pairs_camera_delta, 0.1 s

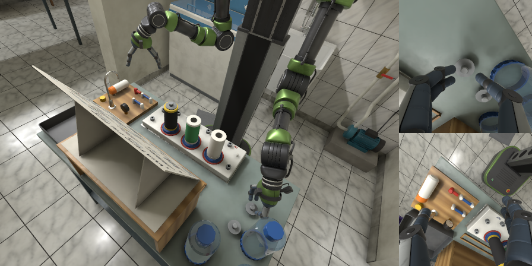R -270 -336 965, -12 64 76, 99 -2 17, 126, tips 0 -75 145, 12 74 146, -12 74 146. L 205 262 720, -12 64 76, 7 77 -63, 36, tips 0 27 146, 12 -26 147, -12 -26 146. Base. Camera 750, 12 -64 -76

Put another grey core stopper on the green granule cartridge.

R: position x=+0 y=+0 z=+0 thumb thumb_x=+0 thumb_y=+0 thumb_z=+0 index index_x=+0 index_y=+0 index_z=+0 middle middle_x=+0 middle_y=+0 middle_z=+0 | L: position x=-1 y=+7 z=+7 rotation rx=-0.2 ry=-0.1 rz=+0.0 grip=+1 thumb thumb_x=+0 thumb_y=+1 thumb_z=+0 index index_x=+0 index_y=-1 index_z=+0 middle middle_x=+0 middle_y=+0 middle_z=+0 | base forward=+0 left=+0 turn_left=+0.0
